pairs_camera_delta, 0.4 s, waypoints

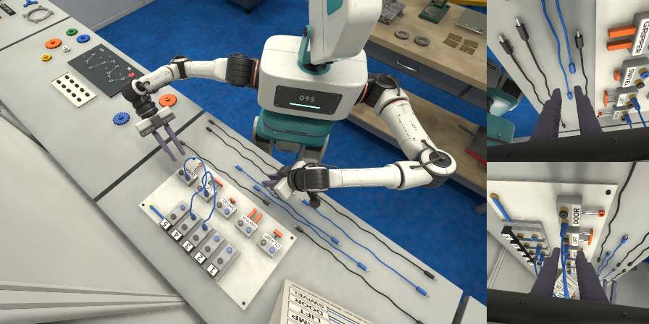R -239 -25 895, 47 81 35, 75 -57 33, 28. L 91 68 885, -39 9 91, -67 65 -35, 23. Base. Camera 1767, 0 -49 -87

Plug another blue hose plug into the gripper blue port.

R: position x=+0 y=+0 z=+0 | L: position x=-30 y=+24 z=+58 rotation rx=+18.0 ry=-7.9 rz=-0.2 | base forward=+0 left=+0 turn_left=+0.0
